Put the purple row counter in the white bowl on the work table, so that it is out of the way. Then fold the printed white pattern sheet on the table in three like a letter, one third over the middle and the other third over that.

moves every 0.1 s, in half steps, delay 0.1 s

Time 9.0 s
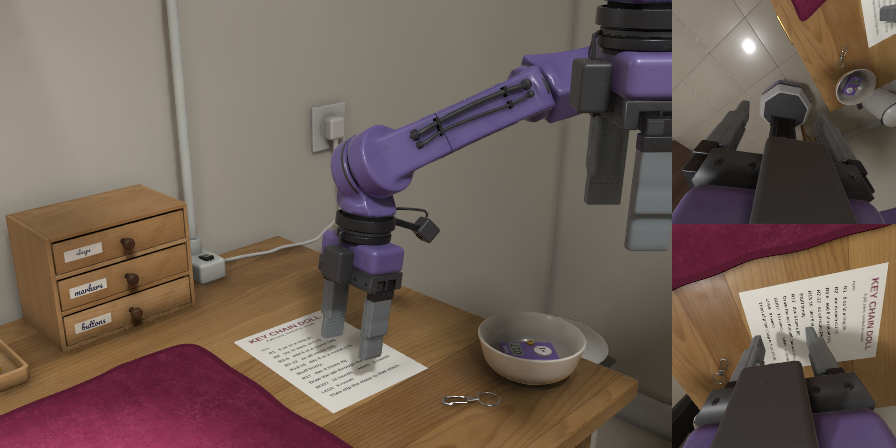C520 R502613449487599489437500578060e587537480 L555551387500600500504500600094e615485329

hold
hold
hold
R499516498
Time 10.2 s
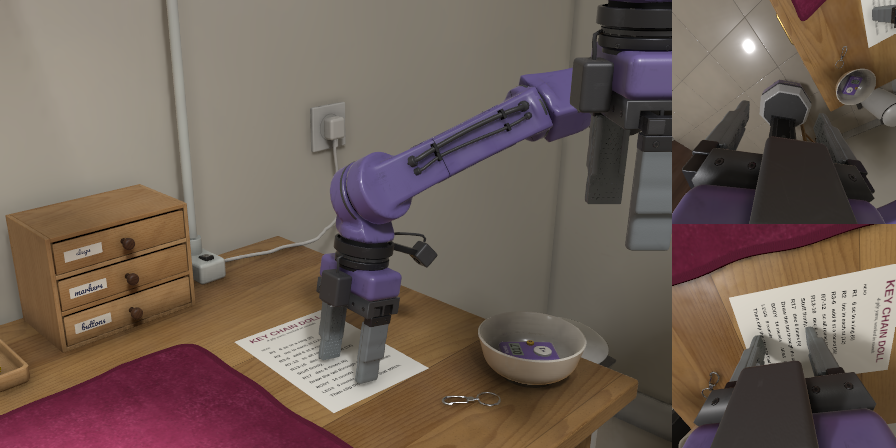C520 R503619449486598489438500579060e587540480 L556551387500600500503500600094e615485329

R550504533500520500500
R562504541500524500500e526448573
R565504541499524498500
R554504535500520497500
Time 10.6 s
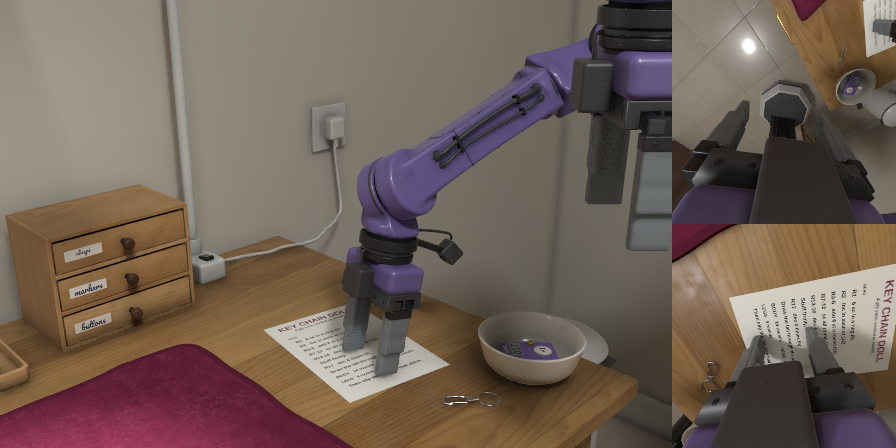C520 R510619454484598491447500585060e589533488 L556551387500600500503500600094e615485329

R541504525500514497500
R523502514495508494500
R511500506489504488500
R507500496491502487500
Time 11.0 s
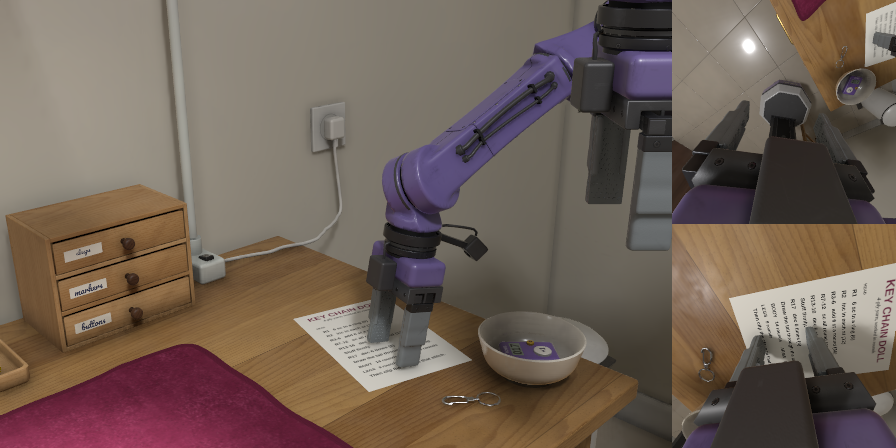C520 R517619458486599490454503589060e593529495 L556551387500600500503500600094e615485329

R511502488497500487512
R513504481504500489500
R513504478506500489523
R508506482508500491500
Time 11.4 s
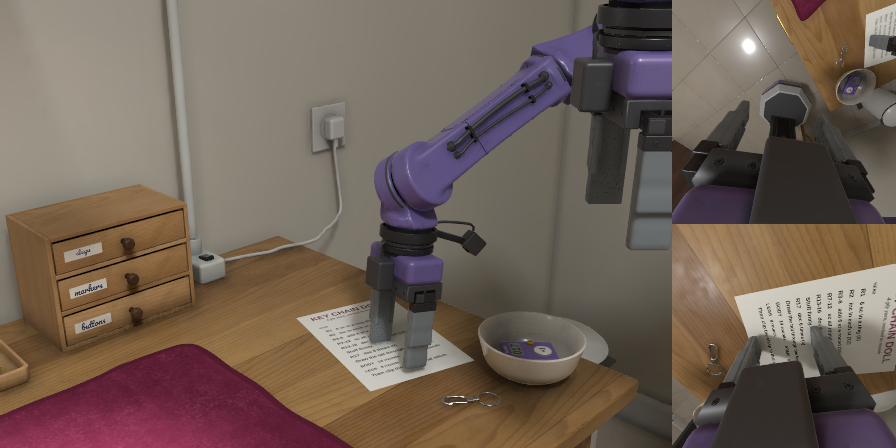C520 R518619456493599490455505589094e592529493 L556551387500600500504500600094e615485329

hold
hold
R502504499500500497500
hold
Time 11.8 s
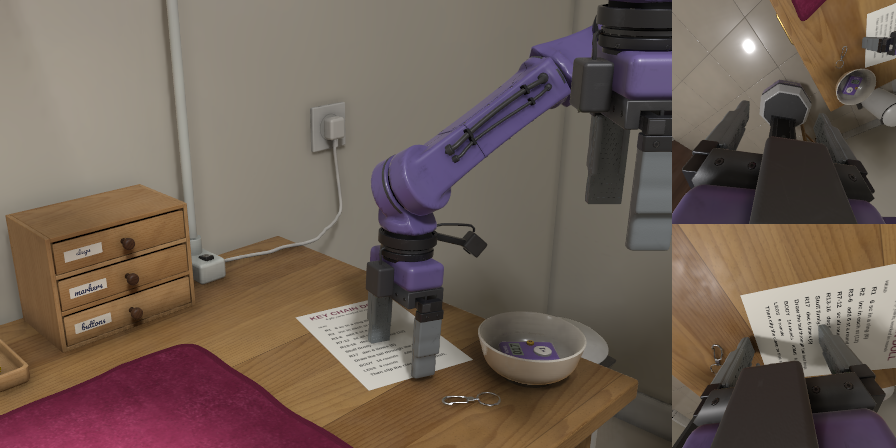C520 R519619455495600493455504589094e591530490 L556551387500600500504500600094e615485329

hold
hold
R500506500503504495500
R499510498508506491500
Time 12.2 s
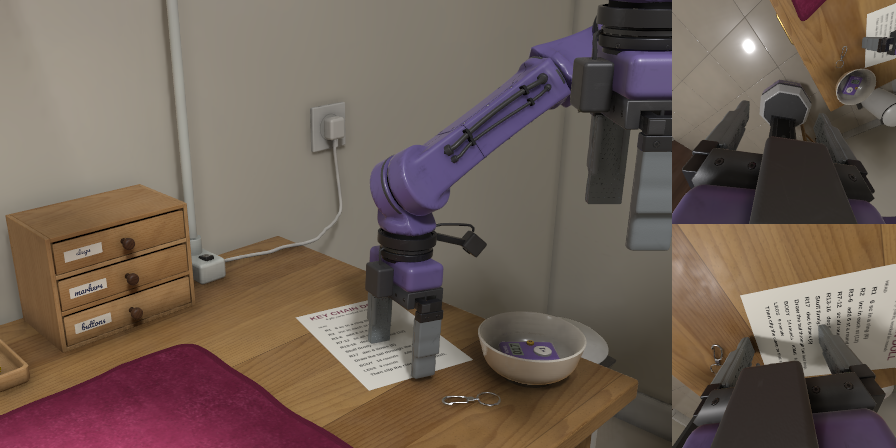C520 R519619455496600493455504589094e591530490 L556551387500600500503500600094e615485329

R497510497514508485500
R497510497514508485500
R499510498509504489500
R500508500505502496494
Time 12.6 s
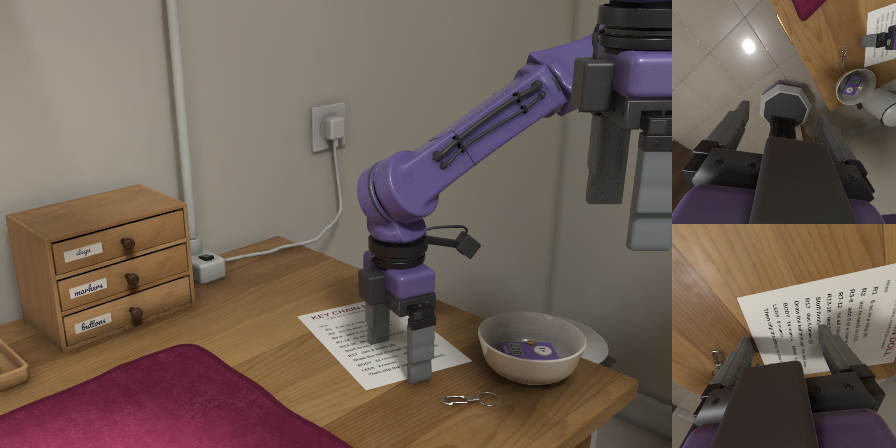C520 R518620455503600502459499591094e588532483 L556551387500600500503500600094e615485329

hold
hold
R500508503498500501497
hold
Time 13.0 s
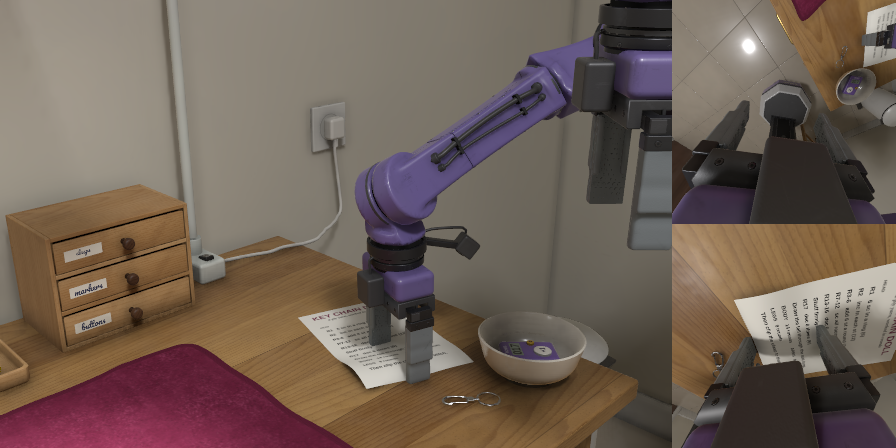C520 R518620454502600502459499591085e588532482 L556551387500600500503500600094e615485329

R501508502498500501500
R501508502497500503500
R500506503491500514500
R500504503484500524500
